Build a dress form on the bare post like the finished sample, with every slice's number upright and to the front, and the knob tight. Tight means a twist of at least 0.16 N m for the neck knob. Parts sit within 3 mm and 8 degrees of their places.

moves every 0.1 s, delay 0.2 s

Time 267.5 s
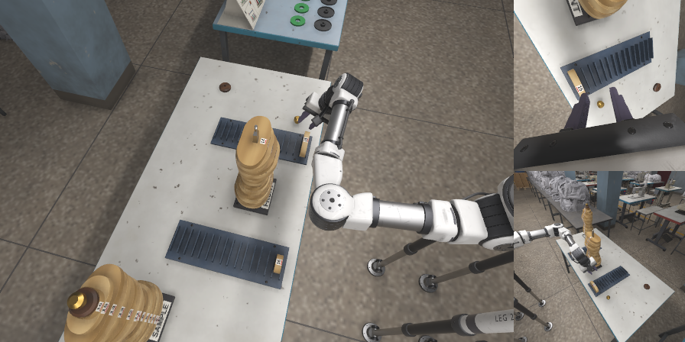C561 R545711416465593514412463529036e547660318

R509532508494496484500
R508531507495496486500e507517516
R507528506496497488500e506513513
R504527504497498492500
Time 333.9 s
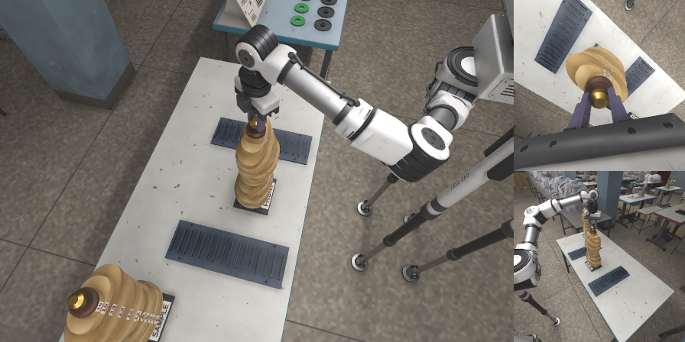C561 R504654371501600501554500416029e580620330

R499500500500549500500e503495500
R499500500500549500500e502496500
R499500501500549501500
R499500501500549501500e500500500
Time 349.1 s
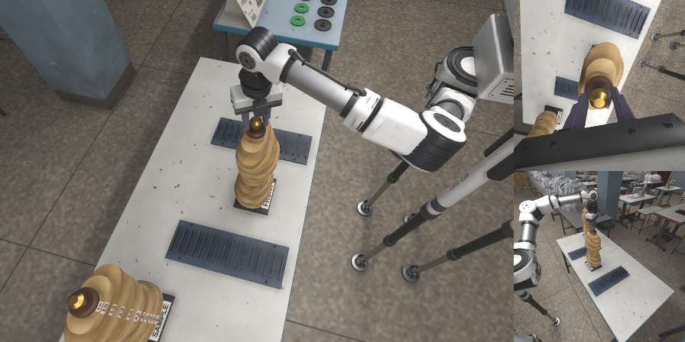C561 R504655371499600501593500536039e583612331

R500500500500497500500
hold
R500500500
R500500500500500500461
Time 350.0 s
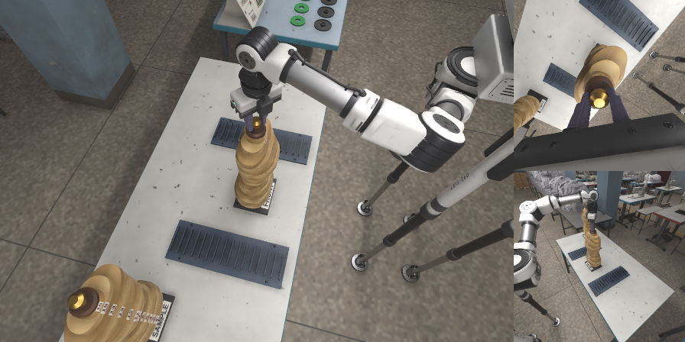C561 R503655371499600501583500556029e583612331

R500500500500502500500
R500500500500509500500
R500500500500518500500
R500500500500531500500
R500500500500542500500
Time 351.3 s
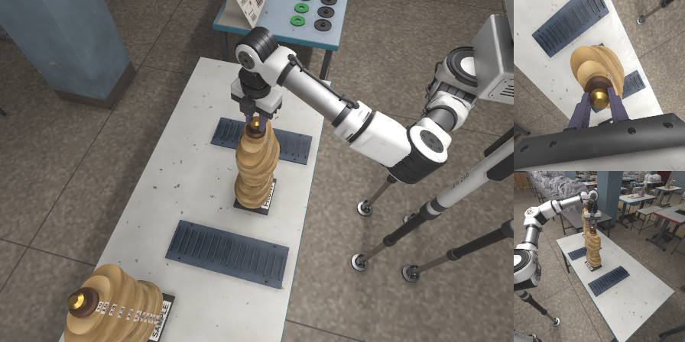C561 R504655371500600501579500439029e580622329

R500500501500549501500e501495501
R500500501500549501500
R500500501500549500500e498505500
R500500501500549500500e499499501
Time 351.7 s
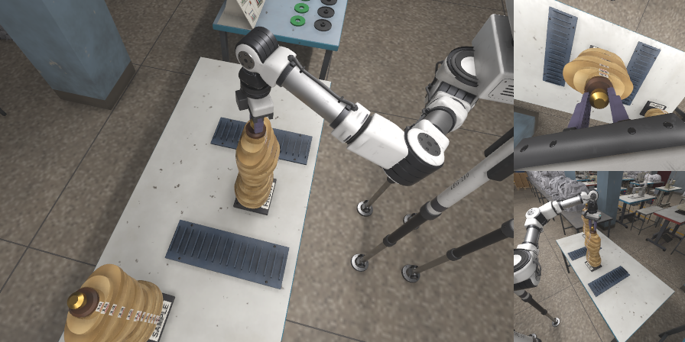C561 R504655371500600500523500403029e579622329

R500500501500549500500e503494500
R500500501500549500500
R500500500500549500500e498504500
R500500500500549501500e502496500
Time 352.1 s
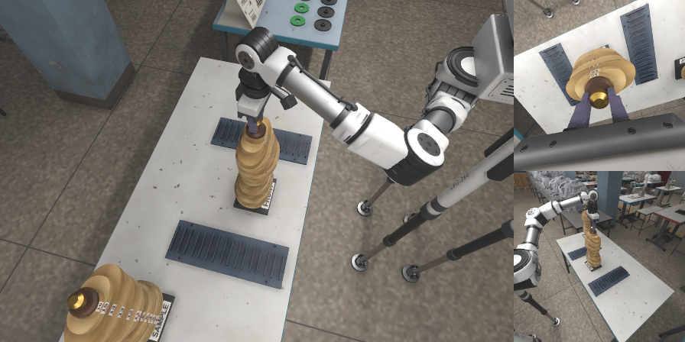C561 R503655371500600500457500410029e579622329

R500500500500549501500e503494500
R500500500500549501500
R500500500500549500500e498506499
R500500500500549500500e502496500
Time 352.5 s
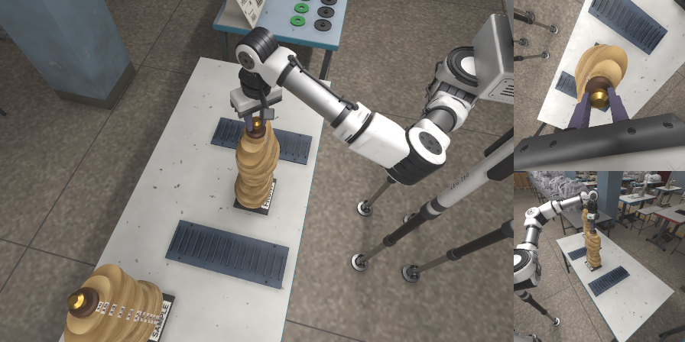C561 R503655371500600500410500457029e580622329

R500500500500549501500e503495500
R500500500500549501500
R500500500500549501500e498507499
R500499500500549501500e503496499
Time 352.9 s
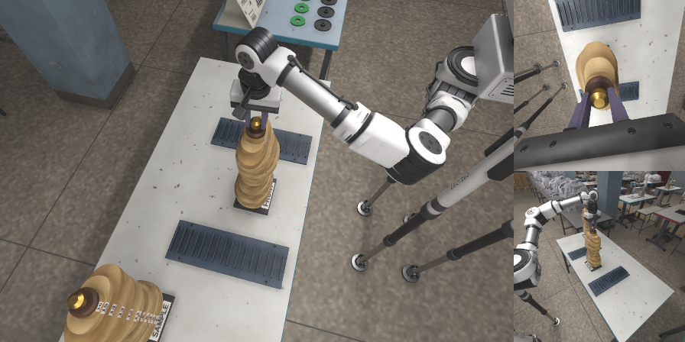C561 R503655371500600500403500524029e580622329

R500499500500549501500e502494500
R500499500500549501500
R500499500500549500500e497506500
R500499500500547500500
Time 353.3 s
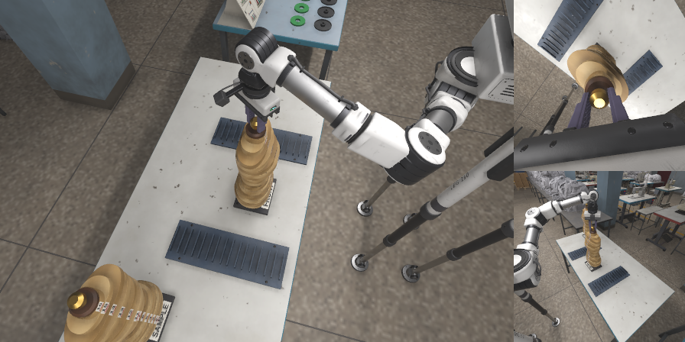C561 R503655371500600500439500580029e580622329

R500499501500538501500e502495500
R500499500500527500500e504490501
R500499500500515500500
hold
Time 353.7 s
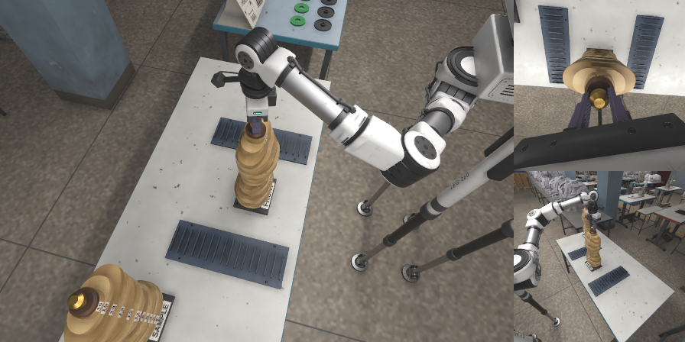C561 R503655371499600500498500600029e579624329

hold
hold
R500499500500500500515
R500499500500500500510
hold
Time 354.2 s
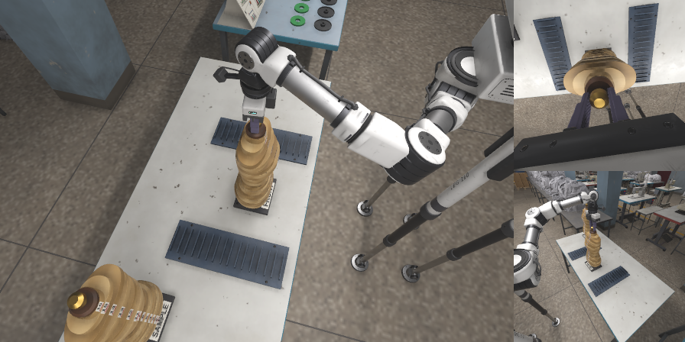C561 R503655371499600500511500599029e580622329

hold
R500501500500495500500
R500501500500485500500
R500500500500471500500e503494500
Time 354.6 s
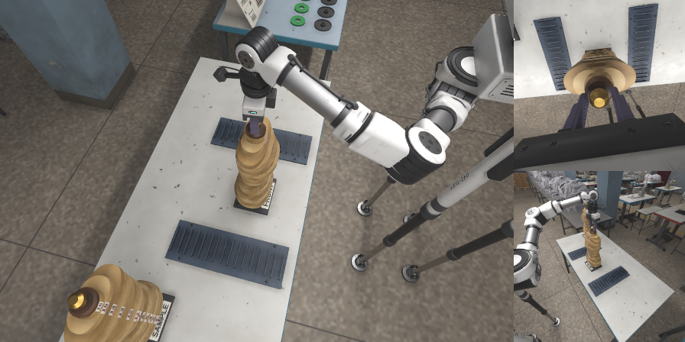C561 R503655371499600500511500599039e580622329

R500500500500457500500
R500500500500448500500e505488502
R500501500500445500500
R500499500500444500500e506485503
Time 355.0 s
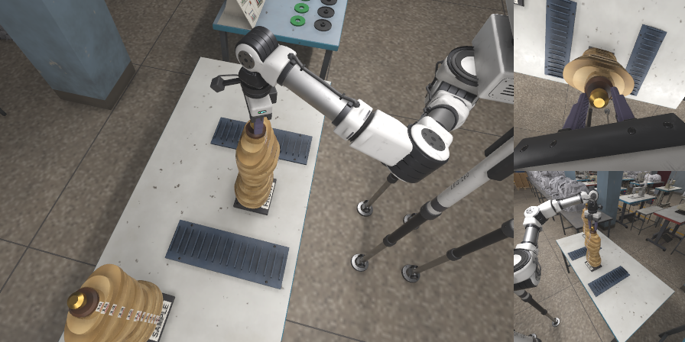C561 R503655371499600500475500597039e580620330

R500500500501444500500
R500500500501444500500e506485503
R500500500500444500500e501495502
R500499500500444499500
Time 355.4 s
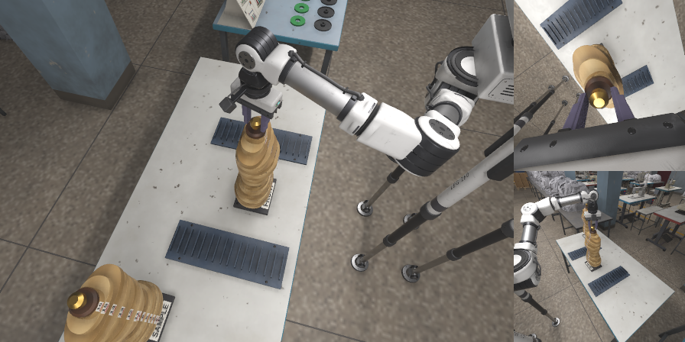C561 R503655371499600500410499543039e582615330

R500500500500444500500
R500500500500444500500e500500500
R500500500500444500500
R500500500501444500500e498504499
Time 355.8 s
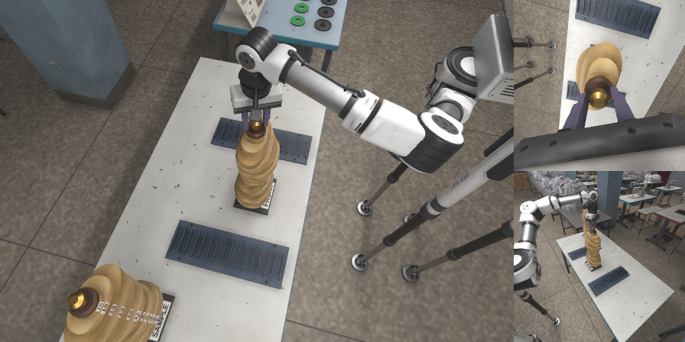C561 R503655371500600500403500477039e583613331

R500500499500444500500
R500500500500444499500
R500500500500444499500e498502500
R500500501501444500500
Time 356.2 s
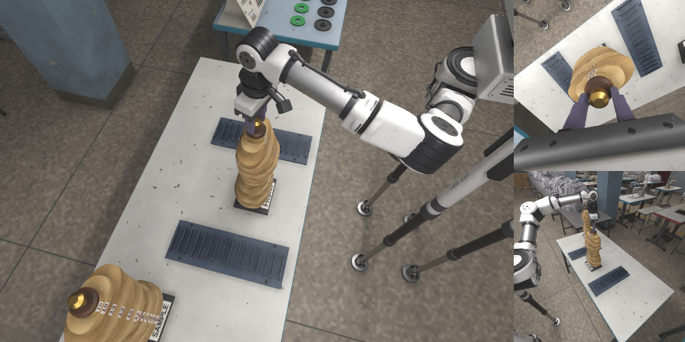C561 R503655370500600500456500410039e583613331

R500501500501444500500
R500500500500444500500e500500500
R500500500500444500500
R500500501500444500500e499502500
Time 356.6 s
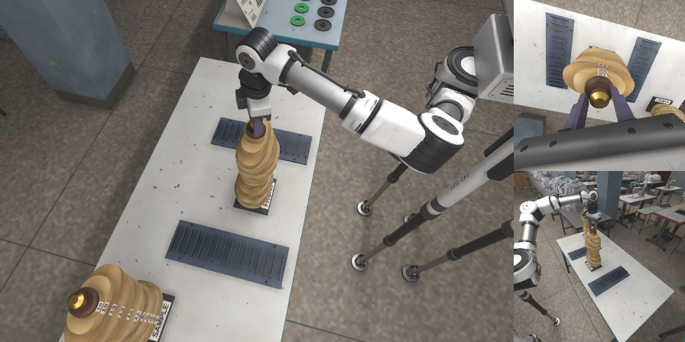C561 R503655371500600501532501405039e583613331

R500500500500444499500
R500499500501444500500
R500500500500444500500e500502499
R501500500500444500500
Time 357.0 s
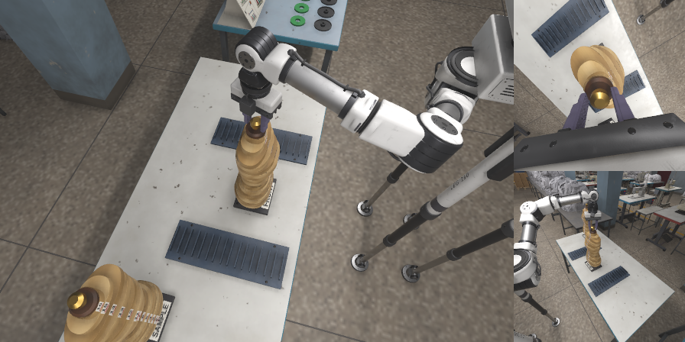C561 R504655371500600501589500455039e583613331

R500501500501445500500
R500500499500451500500e500500500
R500500500500462500500
R500500500500476500500
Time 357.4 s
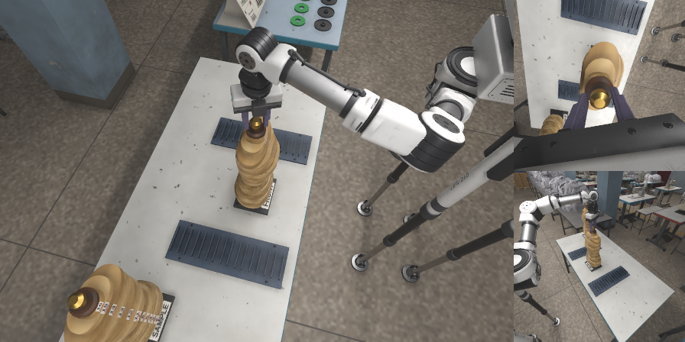C561 R503655371499600501596500529039e583612331

R500500500500489500500
hold
R500500500
hold
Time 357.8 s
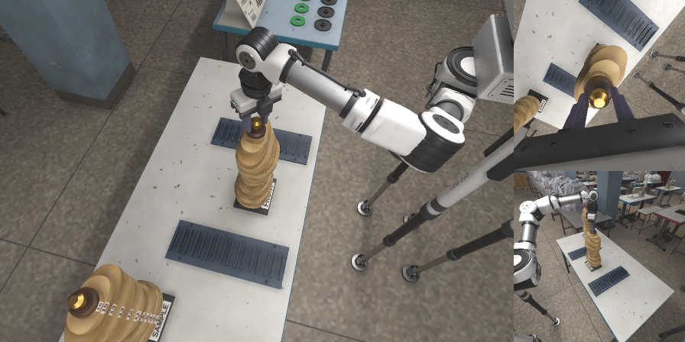C561 R504655371499600501583500556039e583612331

R500500500500500500461
R500500500
hold
hold
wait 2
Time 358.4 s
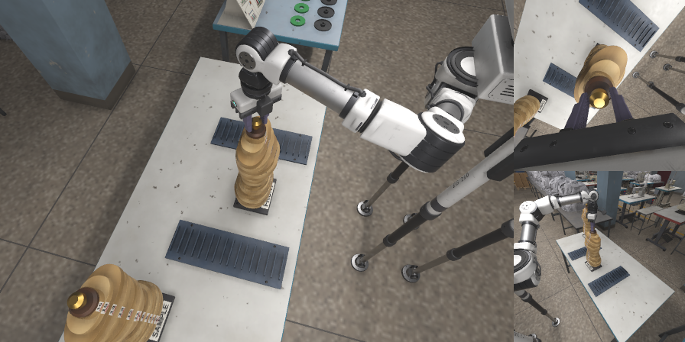C561 R504655371499600501583500556030e583612331

R500500500500501500500
R500500500500509500500
R499500500500518500500
R500500500500531500500
R500500500500542500500
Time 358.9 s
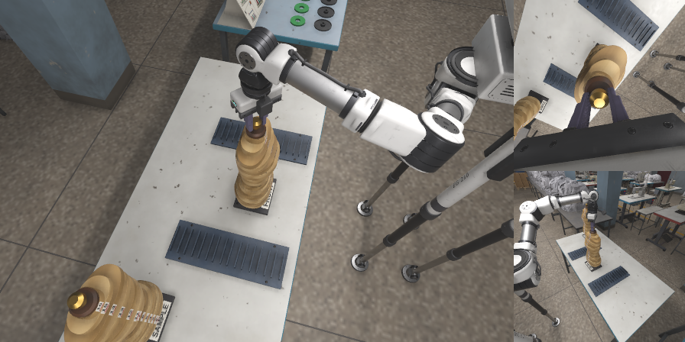C561 R504655371499600501585500552029e583613331

R500500500500548500500e496511497
R500500500500549500500
R500500500500549500500e496509499
R500500501500549500500
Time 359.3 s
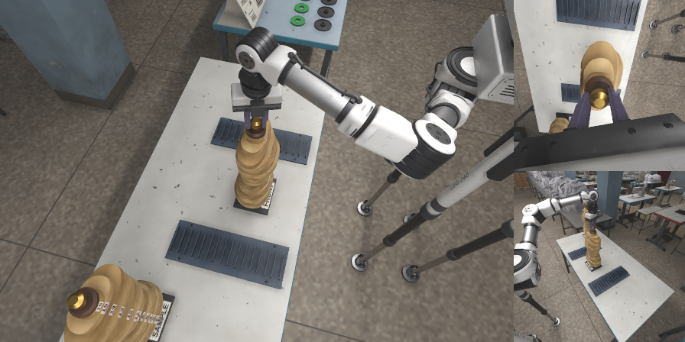C561 R504655371500600501599500511029e581617330

R500500500500549500500e496509499
R499500500500549500500
R499500500500549501500e497508499
R499500500500549501500e500500500
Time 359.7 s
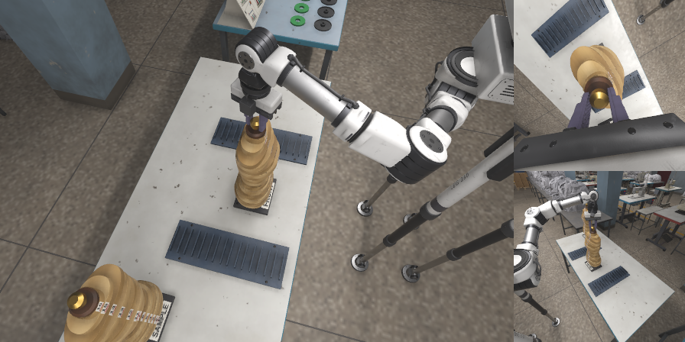C561 R504655371500600501584500446029e580621329

R500499500500549500500e502494501
R500499500500549500500
R500499500500549501500e498505499
R500500500500549501500e500499500
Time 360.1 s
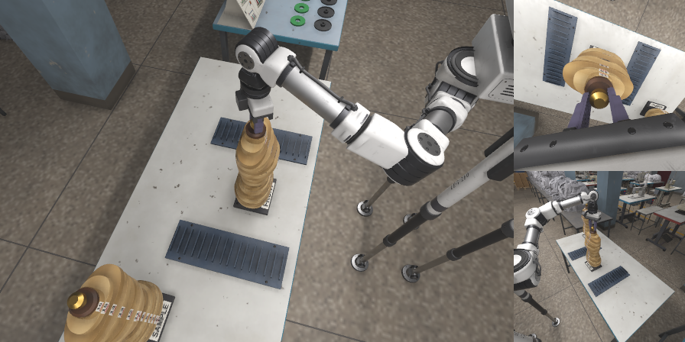C561 R504655371500600500523500403029e579622329

R500500500500548501500e503494500
R500500500500549500500
R500500500500549500500e499505499
R500500500500549500500e500499500
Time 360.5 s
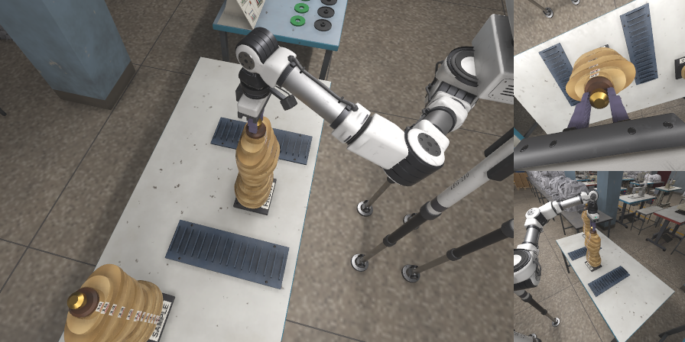C561 R503655371500600500457500410029e580622329

R500500500500549500500e502494501
R500500500500549501500
R500500500500549501500e499504499
R500500500500549500500e502496500
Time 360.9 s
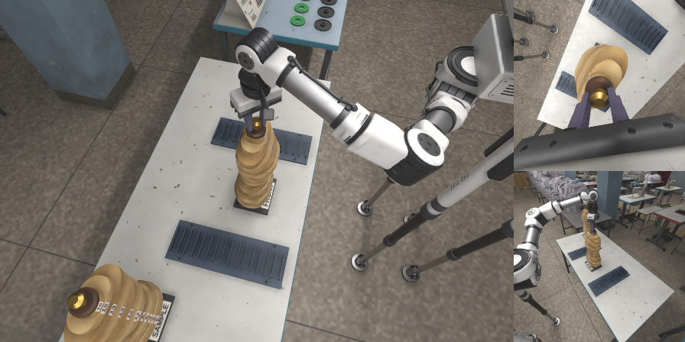C561 R503655371500600500410500457029e579622329

R500500500499550500500e502494501
R500500500499550500500
R500500500500550501500e498506499
R500500500500550500500e502497500
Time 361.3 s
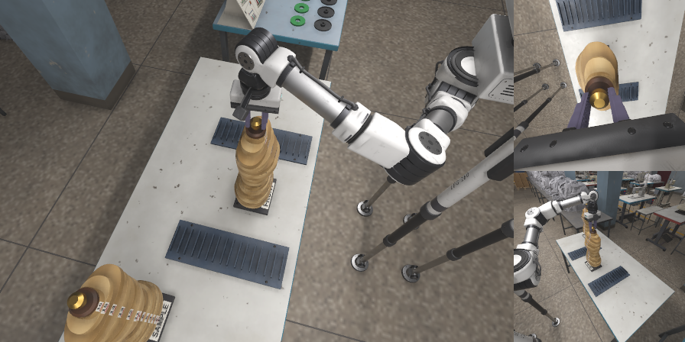C561 R503655371500600500403500522030e580622329

R500500500500550501500e502495500
R501500500500550500500
R501500500500550500500e497507499
R500500500500548500500
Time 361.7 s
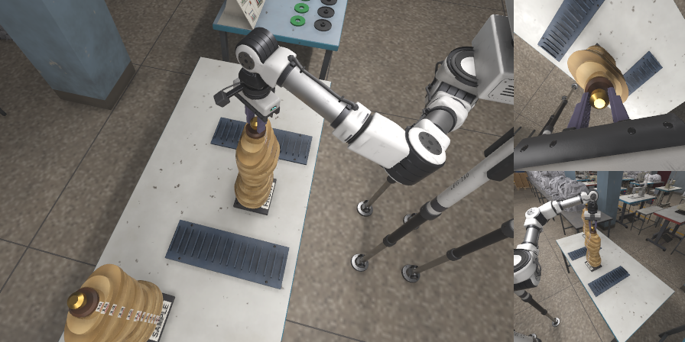C561 R503655371499600500439500579030e580622329

R500500500500539500500e498501501
R500500501500528500500e504492500
R500500500500515500500
hold
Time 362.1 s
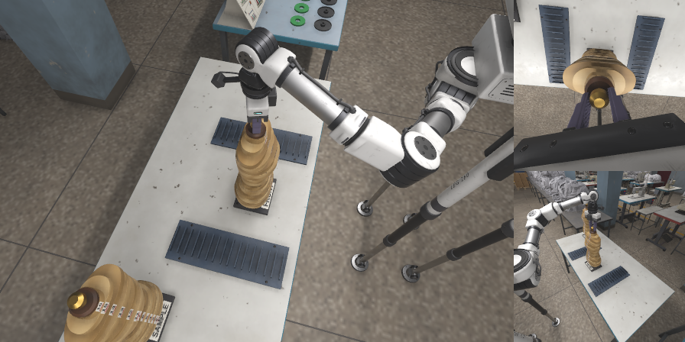C561 R503655371499600500497500600030e579625329

R500500500500502500500
hold
hold
R500500500500501500515
R500500500500501500510
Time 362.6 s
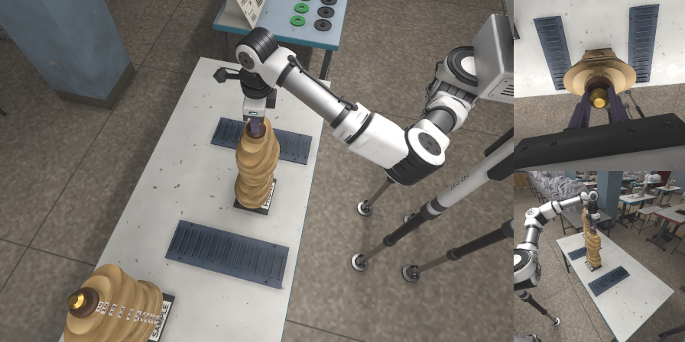C561 R503655371499600500510500600029e579622329

hold
hold
hold
hold
R500500500500495500500
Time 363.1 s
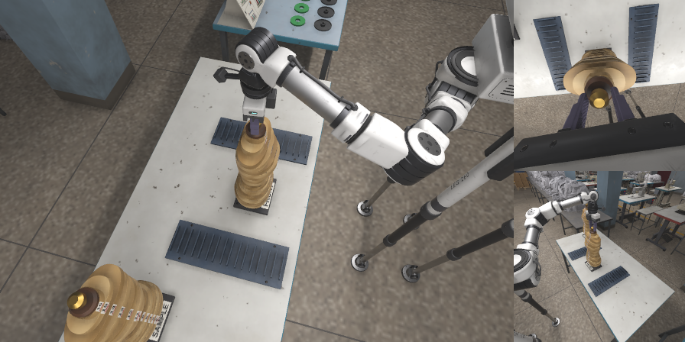C561 R503655371499600500510500599039e579622329

R500500500500486500500e503495500
R500500500500472500500
R500499500500457500500e506489501
R500500500501448500500
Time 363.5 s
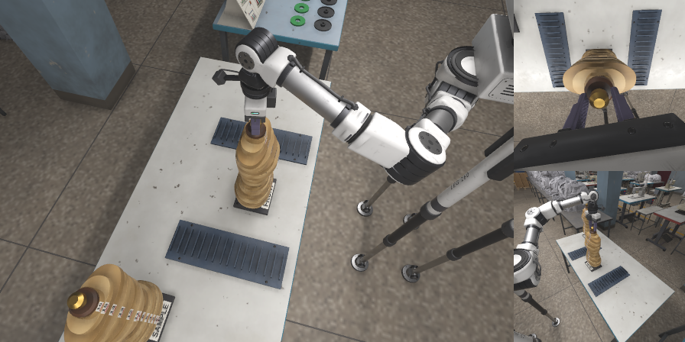C561 R503655371499600500498500600039e580622329

R499500499500445500500e506487502
R499501500500444500500
R500500500500444500500e505485504
R501500501501444500500
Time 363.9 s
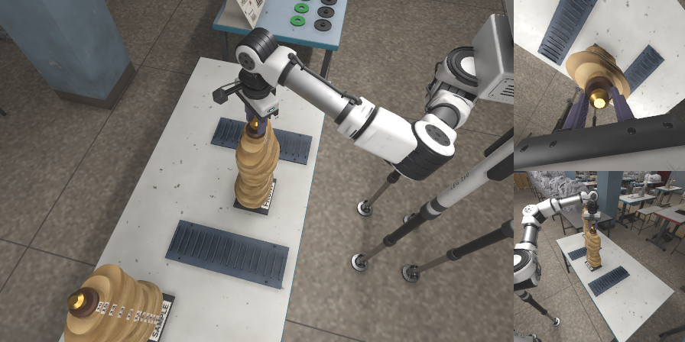C561 R503655371499600500433500574039e581618330

R500500500500444500500e501497501
R500500500500444499500
R500500500500444499500
R500500500500444500500e501500499
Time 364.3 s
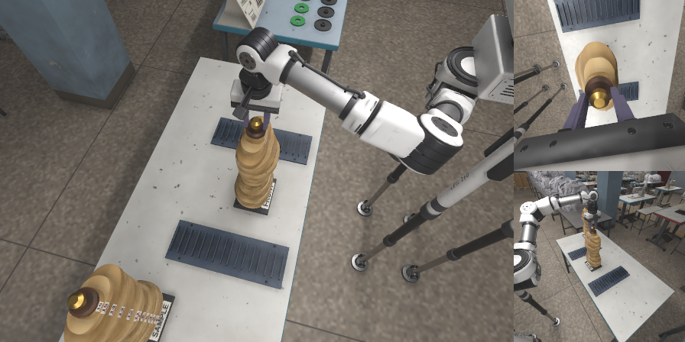C561 R503655371499600500400499506039e583614331

R500499500500444500500
R500500500501444500500e500502499
R500500500500444500500
R500500500500444500500
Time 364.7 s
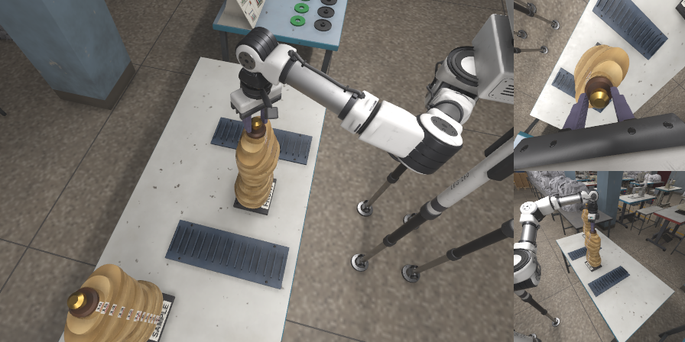C561 R503655371500600500425500434039e583613331

R500500500500444500500e499502499
R500500500501444500500
R500501500501444499500
R500500500500444499500e500501500
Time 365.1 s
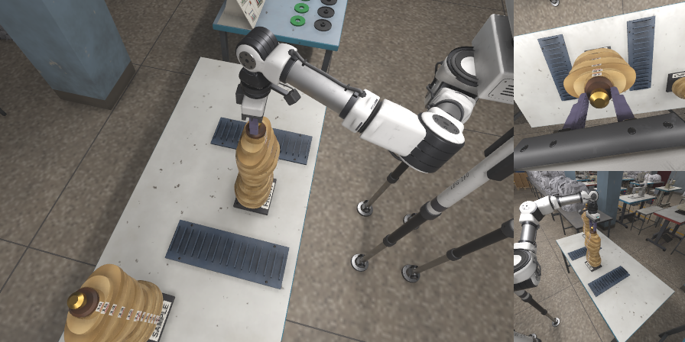C561 R503655371500600500493500400039e583613331

R500500501500444500500
R500500500500444500500e499503499
R500500499500444500500
R500500500501444500500e499501500
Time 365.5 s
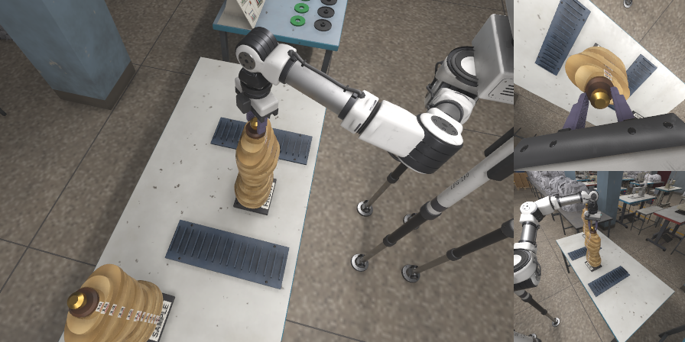C561 R503655371500600501565501424039e583613331

R500500500500444500500e499503499
R500500500500444500500
R500500500500444500500
R501500500501451500500e501498500
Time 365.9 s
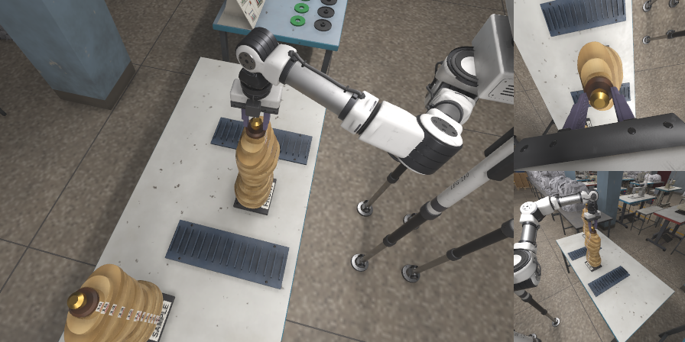C561 R504655371499600501600501492039e583614331

R501499500501462500500
R500500500500476500500
R500500500500489500500
hold
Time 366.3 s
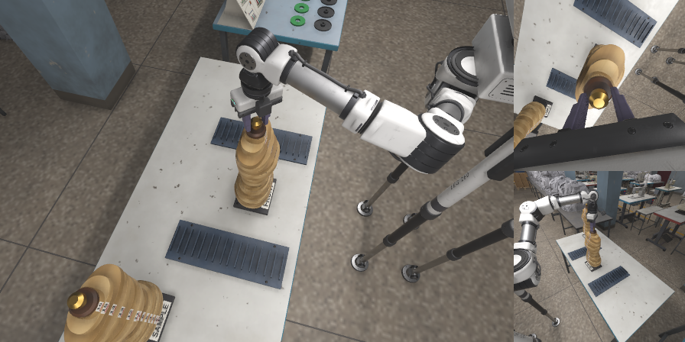C561 R504655371499600501586500551039e583613331

hold
hold
R500500500500500500461
hold
hold
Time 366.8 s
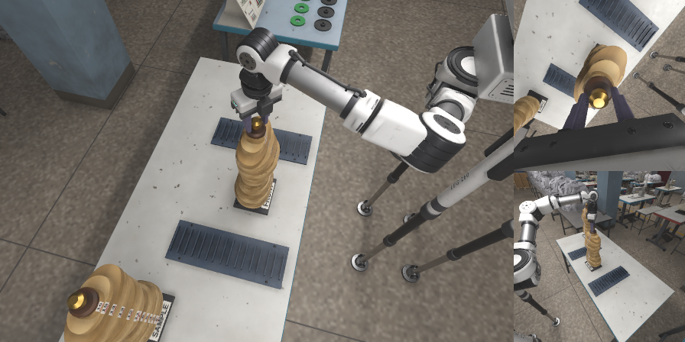C561 R504655371499600501583500556039e584612331

hold
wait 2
R500500500500502500500
R500500500500504500500
R500500500500508500500
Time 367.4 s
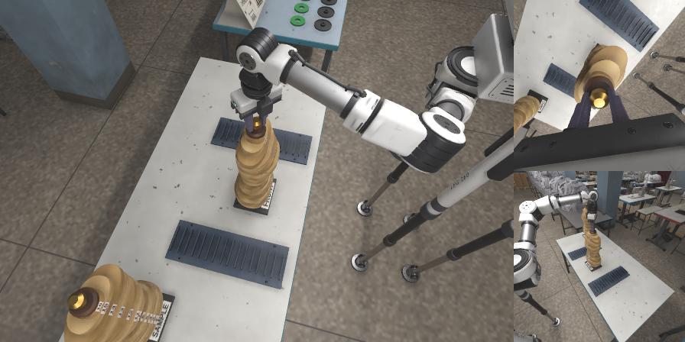C561 R504655371499600501583500556029e584612331

R500500501500512500500
R500500501500516500500
R500500500500517500500
R500500500500516500500
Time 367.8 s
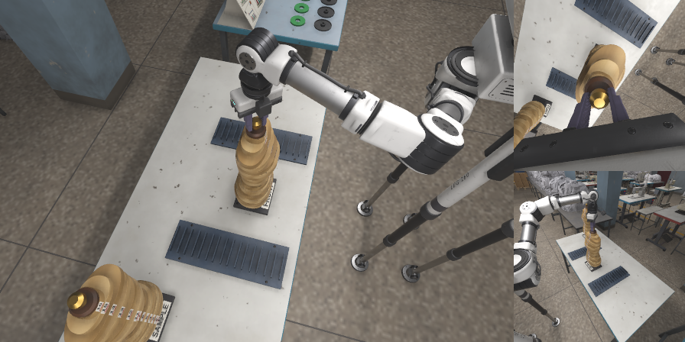C561 R503655371499600501589500546030e583613331

R500500500500516500500
R500500500500516500500
R500500500499516500500
R500500500499514500500
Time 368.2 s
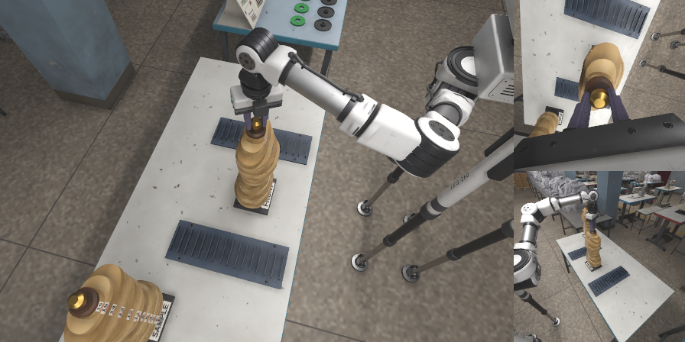C561 R504655371499600501597500525030e582615330

R500500500500511500500
R500500500500507500500
hold
hold
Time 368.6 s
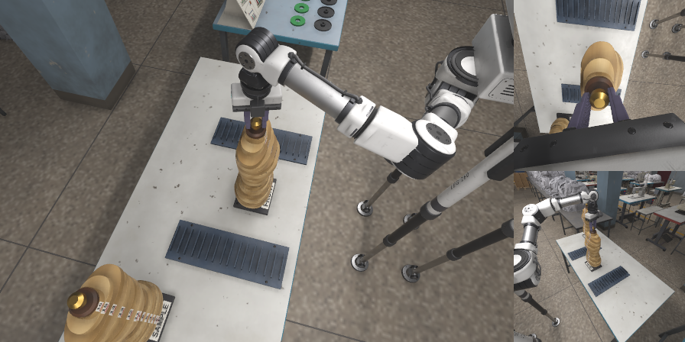C561 R504655371500600501600500509029e582617330

R499500500500501500521
hold
hold
hold
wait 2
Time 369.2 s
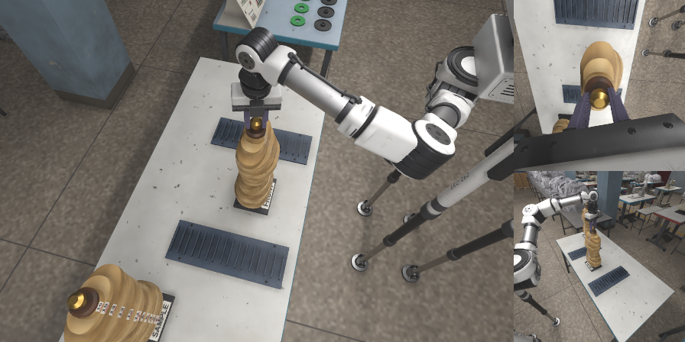C561 R504655371500600501600500507030e581617330

hold
hold
R500495500
R500490500
R500482500e502489505
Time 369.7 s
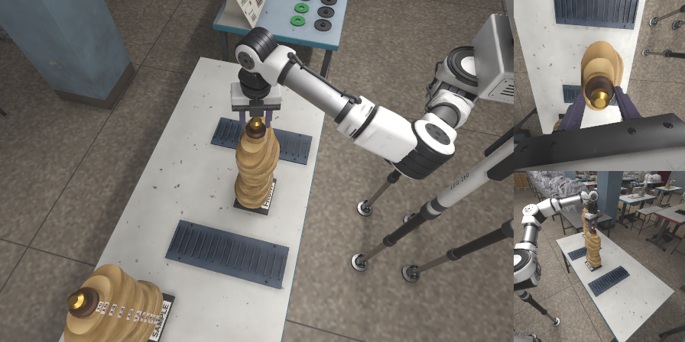C561 R503655371500600501600500507050e581617330

R501478501500500500540
R504478504499502501540
R508482507498505503540
R514489513496508506540
